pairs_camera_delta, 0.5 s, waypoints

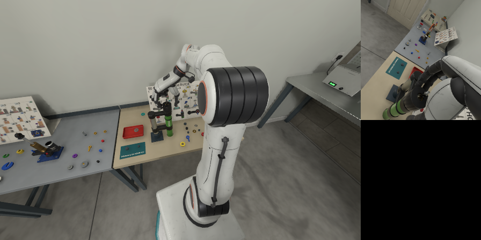R -81 -90 712, 0 67 74, -99 10 -9, 69, tips 22 12 177, 33 101 178, 9 102 178, -14 57 94, -30 55 85. Base. Head -23 48. Camera 1521, 0 -67 -74

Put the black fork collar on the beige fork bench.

position x=+0 y=+0 z=+0 grip=-17 thumb thumb_x=+0 thumb_y=+14 thumb_z=+0 index index_x=+0 index_y=-3 index_z=+0 middle middle_x=+0 middle_y=-4 middle_z=-1 ring ring_x=+0 ring_y=+0 ring_z=+0 little little_x=+1 little_y=+0 little_z=+0 | base forward=+0 left=+0 turn_left=+0.0
